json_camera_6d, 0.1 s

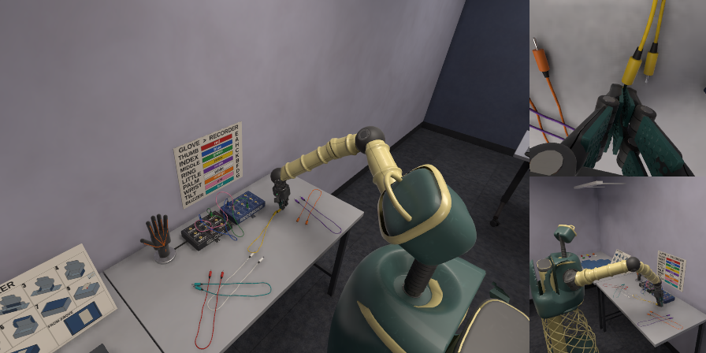R 104 156 1696, 14 68 72, -78 -37 51, 2. Base. Camera 1152, 3 -82 -58
{"arm": {"position": [0.104, 0.156, 1.696], "rotation": [-0.612, 0.632, -0.475, -0.778, -0.373, 0.506], "gripper": 0.002}, "base": [0.000, 0.000, 0.000]}

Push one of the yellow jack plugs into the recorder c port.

{"arm": {"position": [0.109, 0.135, 1.675], "rotation": [-0.666, 0.604, -0.438, -0.728, -0.400, 0.556], "gripper": 0.000}, "base": [0.000, 0.000, 0.000]}
